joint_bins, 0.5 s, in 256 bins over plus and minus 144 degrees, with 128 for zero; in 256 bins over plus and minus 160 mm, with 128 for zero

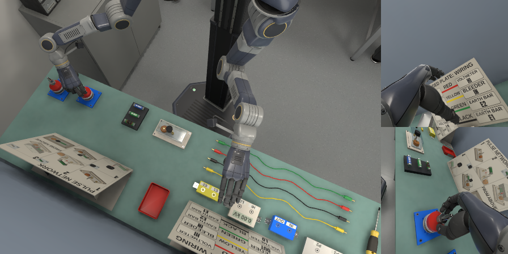R joints 43 41 -13 39 46 -85 -101, 501 -396 92, 0 0 -100, 48 88 0, 28, tips 15 25 125, 24 68 125, 7 69 125, -10 41 66, -21 39 60. L joints -42 15 76 115 5 -54 -20, 506 381 323, 46 19 -87, -80 -33 -50, 96, tips 15 12 123, 21 -106 124, 4 -106 125, -13 -107 122, -28 -104 102. Torso joints 760. Base. Camera 655 374 1181, -26 -22 -94, -60 80 -2

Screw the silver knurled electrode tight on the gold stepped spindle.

128 128 128 127 128 128 127 52 128 132 128 128 126 128 128 124 128 128 128 128 128 128 128 128 128 128 128 128 128 128 255 128 128 128 128 128 128 128 128 128 128 128 128 128 128 128 128 128 128 128
